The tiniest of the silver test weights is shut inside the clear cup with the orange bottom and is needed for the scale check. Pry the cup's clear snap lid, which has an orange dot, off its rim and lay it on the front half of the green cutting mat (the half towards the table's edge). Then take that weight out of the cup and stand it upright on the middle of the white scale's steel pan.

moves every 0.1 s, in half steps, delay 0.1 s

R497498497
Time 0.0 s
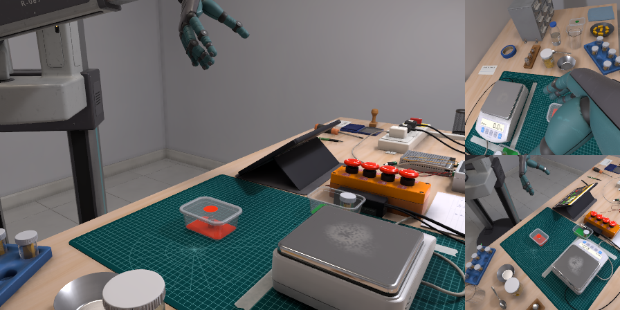C518 R499503432574564479447535422093t515490622i521603619m504605623r487605619l472601598e450469467

R495508494499502501500
R489522491498502504500
R482540486495504510500
R477560480494508514500
R472574477491510516500
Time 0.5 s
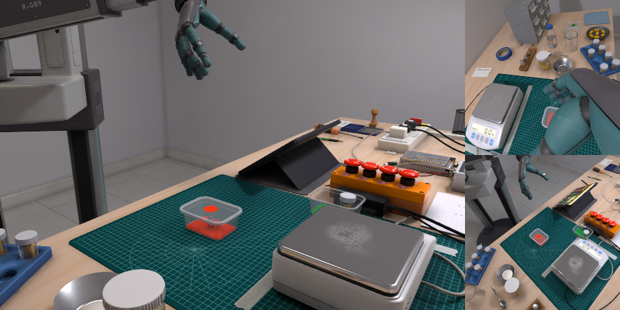C518 R496510430570567475444530423093t515490622i521603619m504605623r487605619l472601598e450473467

R467580476489510518500
R466582474490510519500
R466582474490510519500
R469582474492510518500
R470582476492510518500
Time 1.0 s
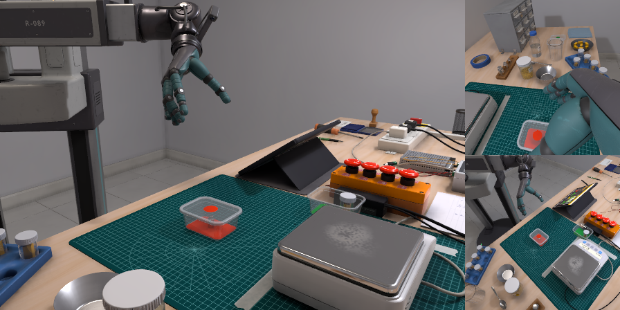C518 R487533423555575462433512426093t515490622i521603619m504605623r487605619l472602598e450493466

R473584476492510518500
R481582476492508515500
R493578477494508514500
R501574477497506511500
R505560482498504507500
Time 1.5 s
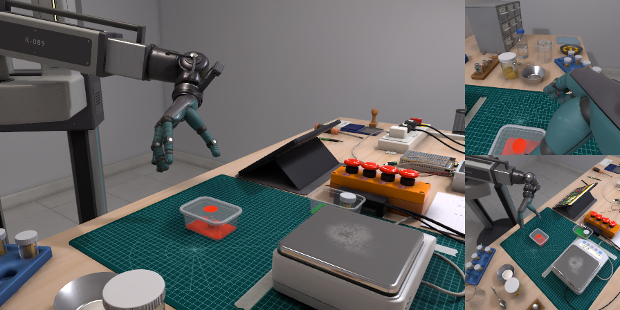C518 R482559416539578452427495432093t515490622i521603619m504605623r487605619l472602598e456518463

R508542488498502504500
R506522495
hold
R499500499
hold
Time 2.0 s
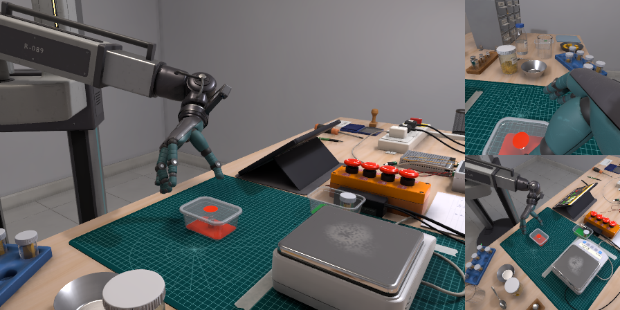C518 R483565414538578451426493433093t515490622i521603619m504605623r487605619l472602598e458523462

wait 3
R497498497
hold
hold
R500500497
R507510493497500497500
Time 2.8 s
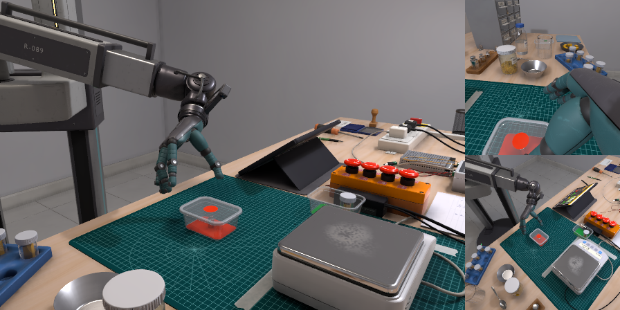C518 R483565414538579451426493433093t515490622i521603619m504605623r487605619l472602598e458523462

R515524489496500496500
R521534487495498494500
R521540487495498494500
R513540491496500496500
R506536495
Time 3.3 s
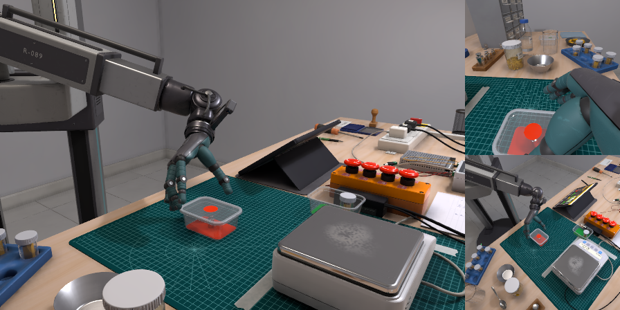C518 R488573411541575448427493432093t515490622i521603619m504605623r487605619l472602598e462531461

R499532499
R496524498
R499514499
hold
hold
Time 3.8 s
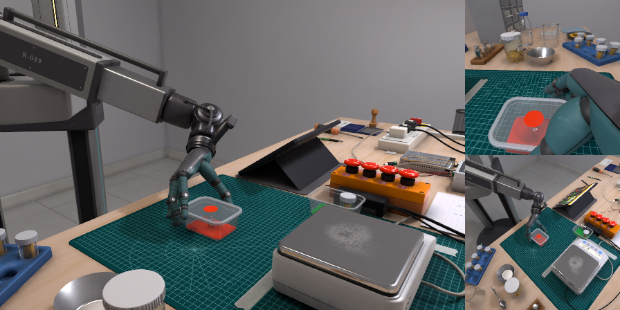C518 R489580411542574447426493433093t515490622i521603619m504605623r487605619l472602598e463538460

Rt500503500i500497501m500497500r500497500l500498501
Rt500507500i500494502m500493500r500493500l500495503
Rt500510500i500491503m500490500r500490500l500493504
Rt500511500i500490503m500489500r500489500l500494503
Rt500511500i500490502m500489500r500490500l501493503
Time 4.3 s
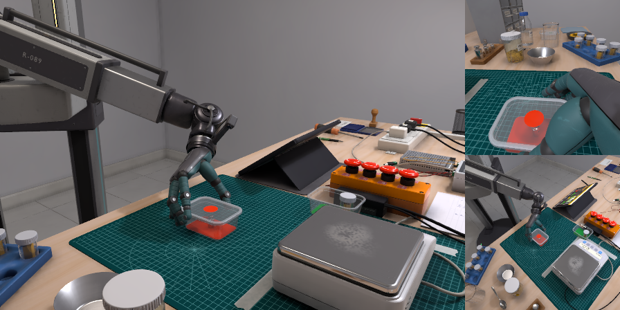C518 R489580411542574447426493433083t515498622i521596621m504597623r488597620l472596602e463538460

Rt500505500i500498500m500499500r500496500l501496502
Rt501516500i499494501m500499500
Rt501528498i499488501m500497500
Rt501530498i499485502m500493500r500496500
Rt501530497i499481502m500489500
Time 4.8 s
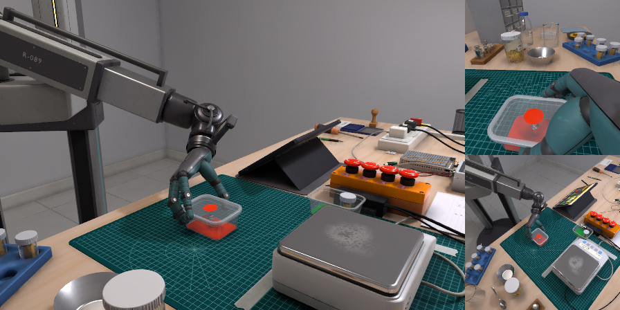C518 R489580411542574447426493433073t516505622i521593622m504593623r487592620l472591604e463538460

Rt501531495i499479501m501487499r501495500l500497501
Rr501495500l500496501
Ri499480501m501490499r501495500
Rt500517499i500490501m500496500r500498500l499500500
R499498499t500501500i500501500m500501500r500501500l500503499
R499496499t500502500i500499500m500499500r499500500l500502500
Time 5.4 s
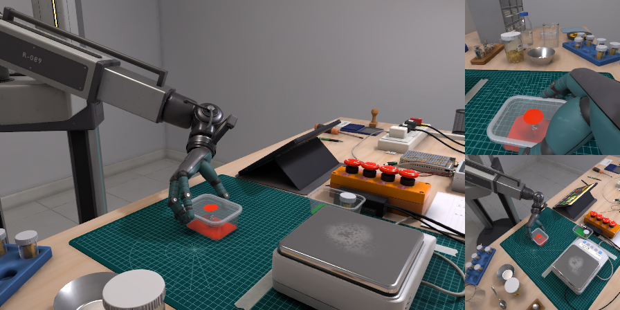C518 R489580411542574447426493433073t516504622i521592622m504591623r487588619l472588605e463538460

Ri500499500m500499500
Rt499502500r500500501l500501500
Rt499501500i500499500m500499500r501501500
Rt499498500i500503499m500503500r501505500l500504498
Rt499494500i500507498m500508500r501507500l500507497
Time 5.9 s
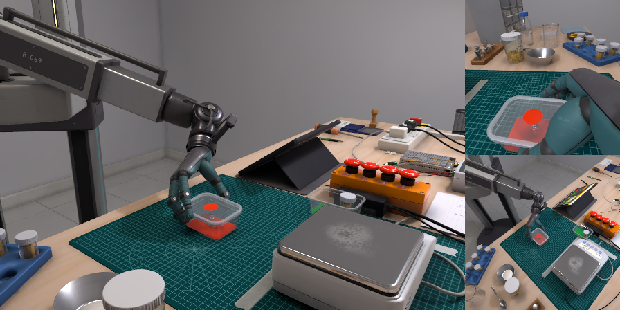C518 R489579411541574447426493433076t516502622i521593622m504592623r487590620l472590604e463537460

Rt499491500i500509498m500511500r500509500l500507497
Ri500504499m500507500r500506500l500506497
Rt500497500m500502500r500505500
hold
Rm500499500
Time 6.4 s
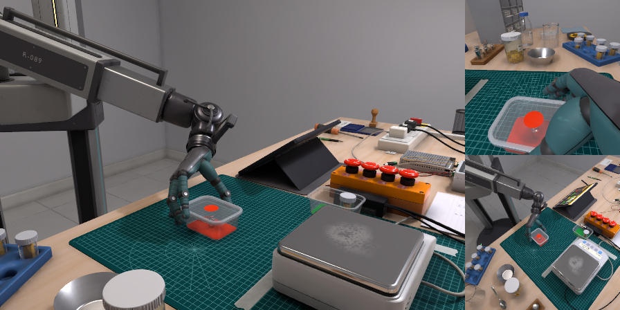C518 R489579411542574447426493433092t515494622i521600620m504602623r488602620l472599600e463537460

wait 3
R499498496504498502500t500503501i500501500m500499501r500501500
R500496494510494505500t500500499i500502499m500500501
R503496492517490507500t500498499i500501500m500502500r500502500l500501499
R503494489522488507500r500501500
R503494489522488507500t500497500r500501500l500502499
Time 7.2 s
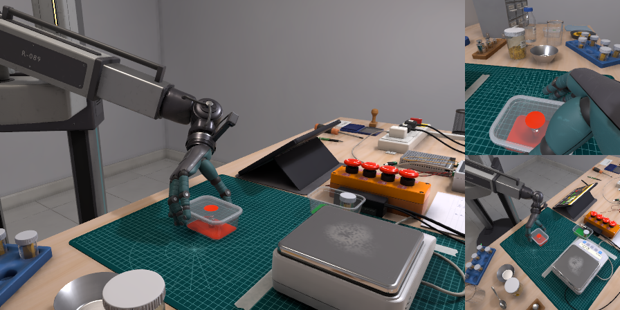C518 R489579411541579455430496429093t515494622i521602619m504602623r488603620l472599600e462534458

R503496492519490507500
R502496493514494504500
Ri500501500
hold
hold
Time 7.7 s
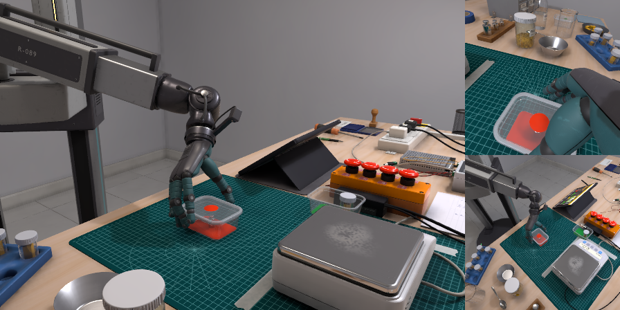C518 R490578409540587470435504424093t515491622i521602620m504603623r488604620l472601599e462528452

R499500499t500504500i500497501m500496500r500497500l500498501
Rt500507500i500493502m500493500r500493500l500495503
Rt500510500i500490503m500495500r500491500l500493503
Rt500505500i500496501m500495500r500496500l500494503
Rt500505500i500497501m500495500r500496500l500499501
Ri499499500m500499500r500496500l500498501
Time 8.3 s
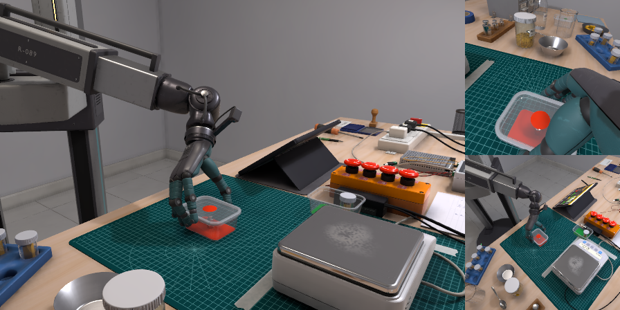C518 R490578410540587470435504424083t515499622i522595622m504597623r488596620l472594602e462529452

R499492499l500498501
R499478499r500501500
R499470499i500498500r500501500
R499468499l500501500
R499474499
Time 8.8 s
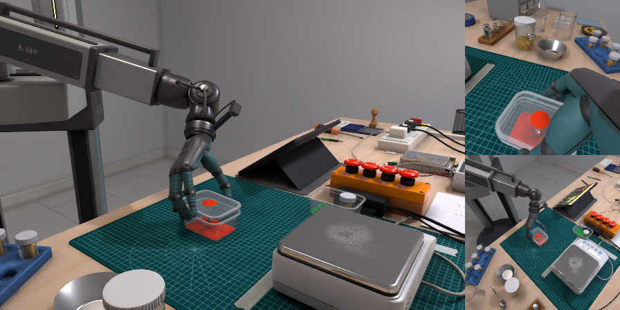C518 R490574410540587470435504424081t516500622i521595621m504596623r487595620l472593603e462524452

Rt499507500i500495501m500495500l501500500
Ri500496501
Rt499505500i500497501m500496500
Ri500499500l499500500
R498498507500500503500t498503500
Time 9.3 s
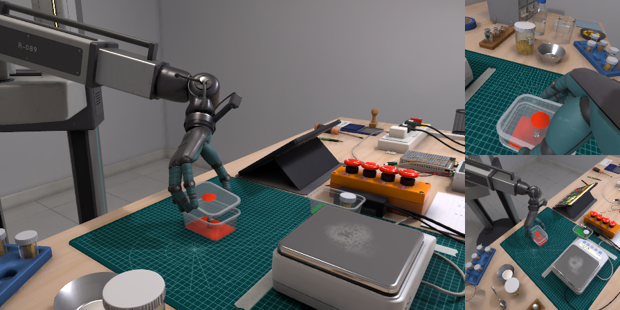C518 R490571410540587470435504424078t516501622i521593622m504595623r487595620l473593603e461523452

R500498524501498504500t499503500
R504498550501496507500m501497500
R507498574502494511500
R508500590503494516500l501500500
R509500600505494517500r500501500
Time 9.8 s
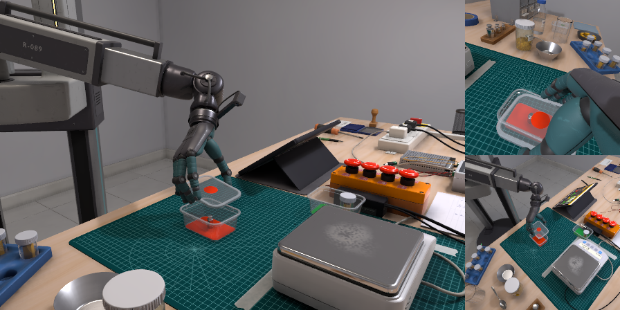C518 R491571421536589471437500422078t515501622i521593622m504595623r487595620l472593603e463522461

R508514584505494514500
R504538555504496510500
R501550526
R500544508
R499532501
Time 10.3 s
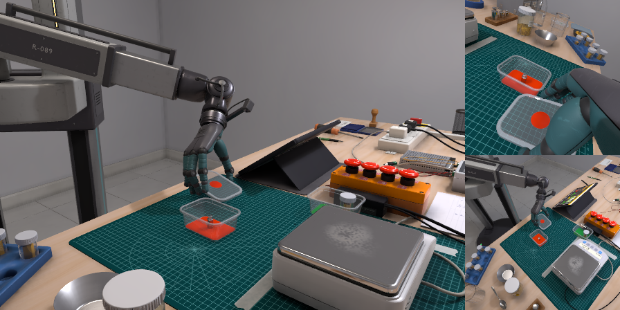C518 R492579440526593474440495420078t515501622i521593622m504595623r487596620l472594602e468528476

R499524499
R499516499
hold
Rm500497500
hold
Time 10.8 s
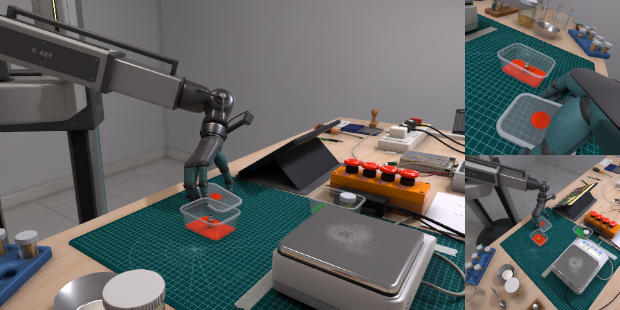C518 R492585440527593475440495420079t515501622i521593622m504595623r487596620l472594602e468533476

hold
Rt500501500i500500501m500498500
Rt500499500m501500500
Ri500501500m500501500r500501500l500501500
Rt500499500
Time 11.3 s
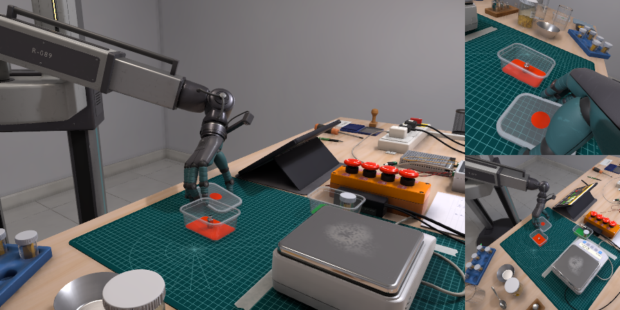C518 R492585440527593475440495420079t515500622i521594622m504596623r487596620l472594602e468533476

Rt500499500i500502499m500501500r500502500l500502499
Rt500498500m500502500r500502500
Rt500495500i500505499m500505500r500503500l500504498
Rt500493500i500506498m500507500r500507500l500505497
Rt500495500i500506498m500505500l499504498
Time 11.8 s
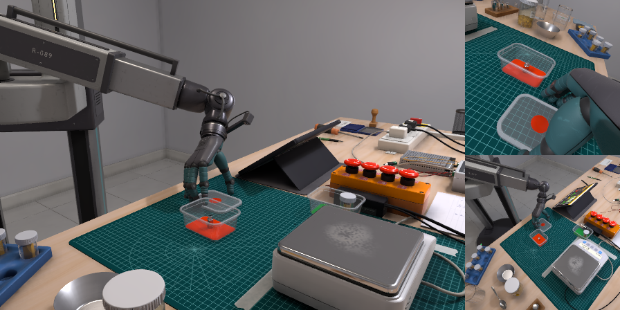C518 R492585440526593475440495420085t515498622i521596621m504599623r487599619l472596601e468533476

Rt500498500i500503499m500501500r500503500l499501499
R499490499t500499500i500502499m500501500r500501500l500501500
R499476499m500499500r500499500
R499458496501496501500t500498500m500501500r500501500l500501499
R499440490503490506500i500501500m500501500
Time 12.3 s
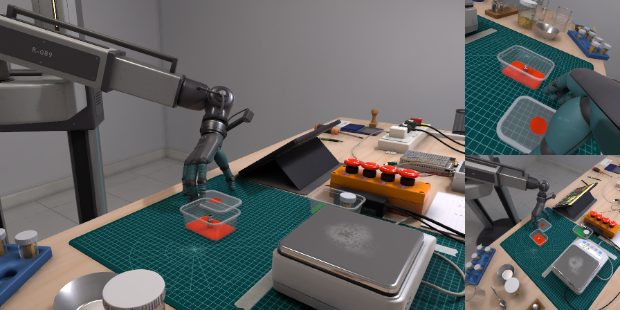C518 R492582440526593475440495420093t515492622i521602619m504603623r487605620l472600599e468531476

R499440487503488506500t500498500i500501500m500502500l500501499
R498454489501488504500
R498472491501492504500
R499488496
hold
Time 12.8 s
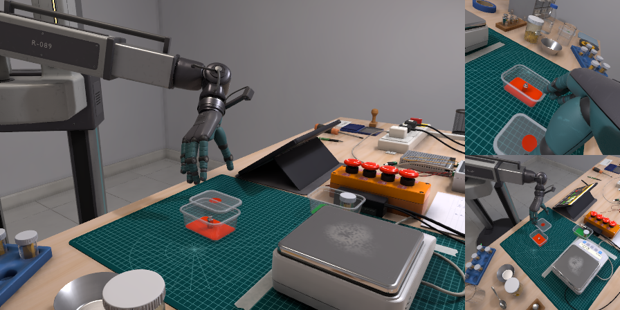C518 R492569438524595479449494414093t515490622i521604619m504605623r487606620l472601598e467519474

hold
hold
hold
Ri501500500r500495501l500499501
Rm501500500r500468502l500484506
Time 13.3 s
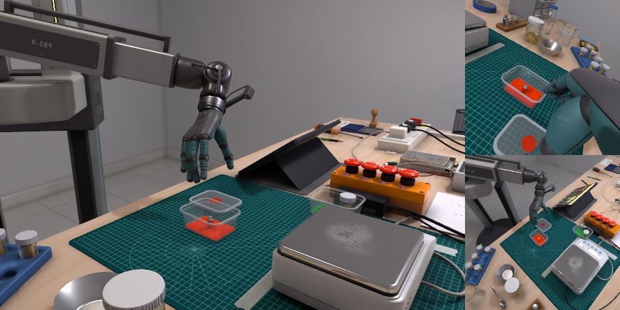C518 R492569438524595479448494415093t515490622i522604619m504605623r487605620l472601599e467519474

Ri502500500m502500500r502442487l504457504
Rm502500500r504437463l508440484
Rr503458458l508451470
Rr502484472l506474472
Rr501496488l503491482
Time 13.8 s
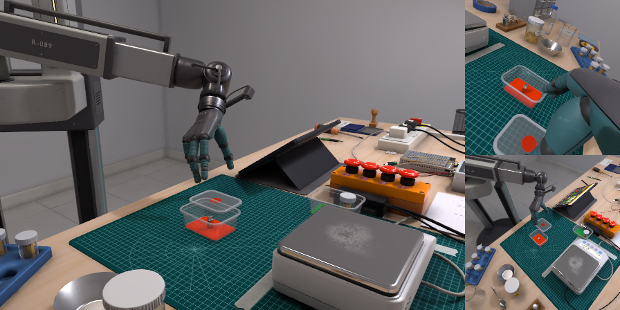C518 R492569438524595479448494415093t515490622i523603619m506605623r491533582l480536579e467519474

Rr500499496
R499498493500494503500t500502500i500499500m500499500r500499497
R498498483500488506500t500508502i500497501m500496501r500499497l502499497
R496496474502482509500t500501500i500499500m500499500r500500499l501500499
R495496470504478510500t500503500i500497501m500496500
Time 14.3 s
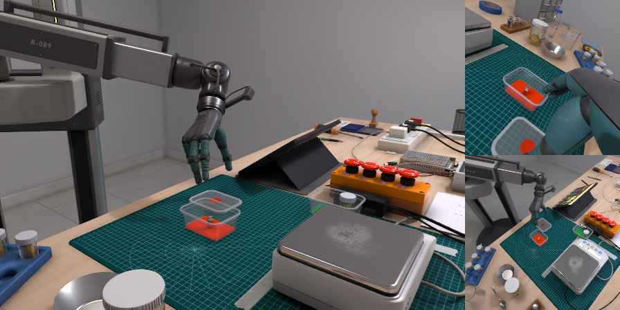C518 R492569436522596481454493411093t515494623i523602620m506603623r491531578l481532571e466519472

R495496470504478510500t500501499m500496500
R495496470502478511500t500503500
R495496470502476511500t500503500i500496502m500496500
R496496469504476510500t500504500i500494502m500496500
R495498470504478510500i500492502m500496500
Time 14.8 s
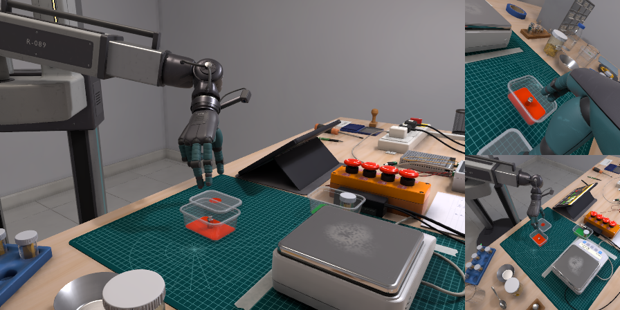C518 R491568428515598488476492403086t515497622i523598621m506598623r491532578l481532571e462517464

R495500470502478511500t500503500i500497501m500496500
R496500471502478511500t500504500i500496501m500496500
R496502469502478511500i500496501m500496500
R496504469504478510500t500506500i500495501m500496500
R495504470504476510500t500504500i500496501m500496500
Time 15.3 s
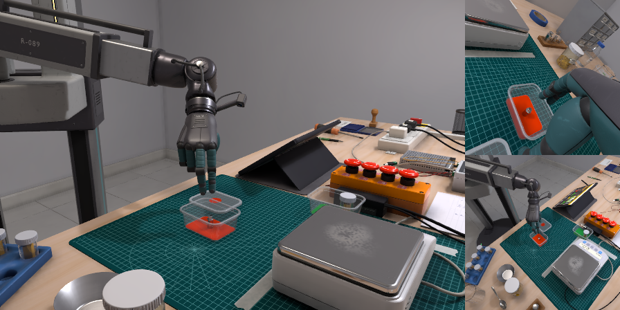C518 R490569420505600493499493400073t515502622i523589623m506592623r491532578l481532571e459516456

R496504471501476510500t500506500m500496500
R495506470501478510500t500506500m500495500
R495508470504478510500i500496500m501495500
R496510469504478510500t500507500i500493500m501495500
R496510471502478511500t500508500i500492500m500495500
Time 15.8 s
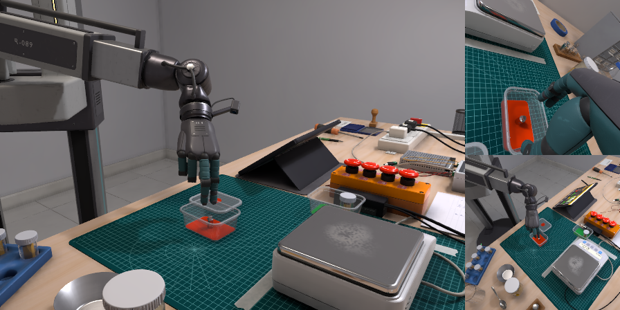C518 R489571412496600496521497402059t515510622i523584623m506585623r491532578l481532571e457516447

R497510476501480510500i500499500m500495500
R498506483503488506500t499500500i500499500m500495500
R498502491t500499500
R497500497500498500500t500500499i501500500
Rt500502500i501500500
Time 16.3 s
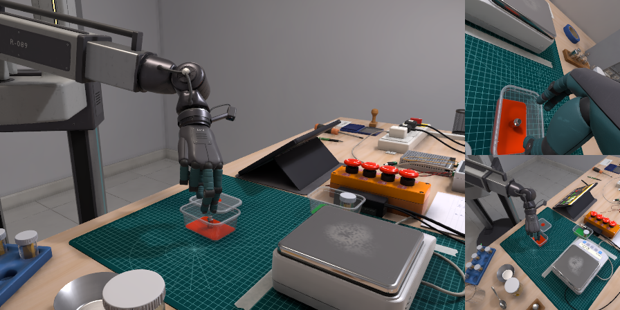C518 R488573408490599496533500406048t515515622i523579623m507578623r491532578l481532571e456517441

Rt500502500
hold
R501502499t500503500m500498500
R504506502
R505510503t500503500i500496500m500496500
R507514505t500501500i500502500m500499500
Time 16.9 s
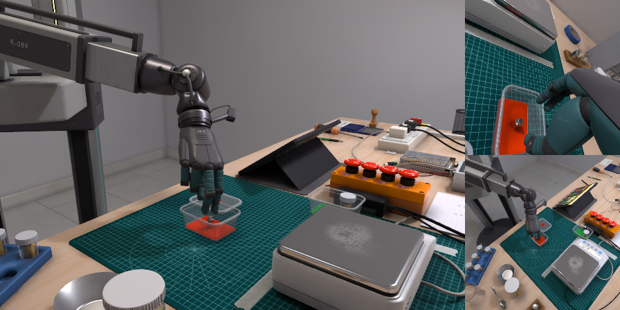C518 R489574409490599496534500406044t515519622i524580623m507576623r491532578l481532571e457518442

R507516505t500505499i499501500m500496499r500499498l501500499
R505518503t499500500i499493500m500498500r500499500l501500500
R504520502t500503500i500494500m500494500
R501524501t500503500
R500526500t500504500i500496500m500496500
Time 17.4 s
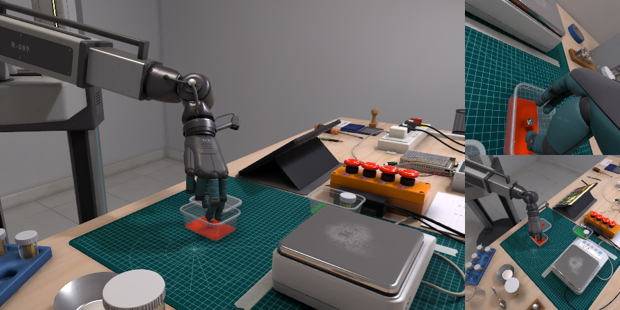C518 R491579410490599496534500406036t515522622i523574623m506572623r491531578l481532570e459522443

R499526499t500504500i500493500m500498500
R499518499t500501500i500495500
Rt500505499i500494499m500497499r500500498l501500499
R499500499t500502500i500499500m500499500r500500499l501500500
Rt500501500i500496499m500498500
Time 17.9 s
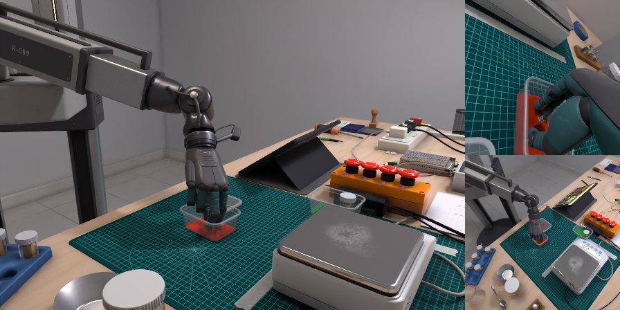C518 R491584410490599496534500406026t515527622i524567623m506567623r491531578l482532570e459527443

Rt500502500i500494499m500496500
Rt500504500m500495500
Rm500495500
Rt500504500m500495500
Rt500504500m500495500
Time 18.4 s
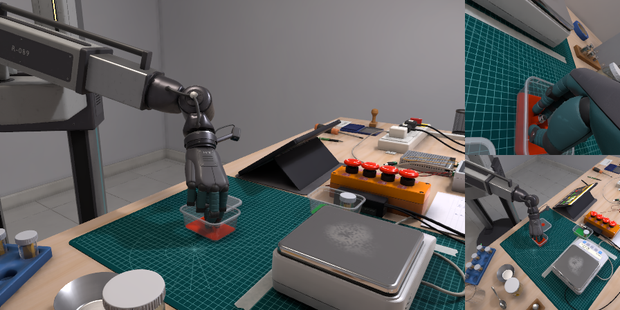C518 R491584410490599496534500406014t515531622i524560622m506561623r491531578l482532570e459527443

Rt500504500
Rt500504500
Rt500502500
Rt499499500
Rt500503499i500503501m500498499
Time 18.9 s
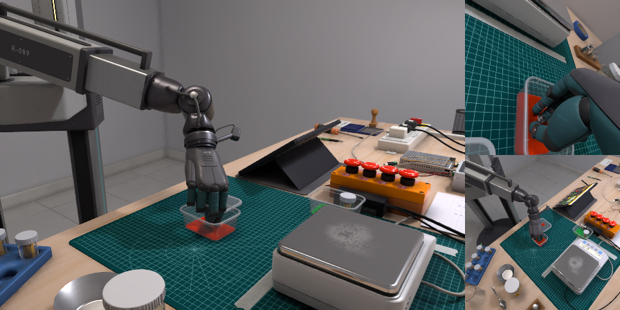C518 R491584410490599496534500406009t516535622i524560622m506557623r491531578l482532570e459527443

Rt500507497i500501500m500496498r500499497l501500498
R499496499t500506498i500501500r500499496l501499497
R499484499r500499496l502499496
R499470499r500499496l502499496
R499456499m499496499r500499496
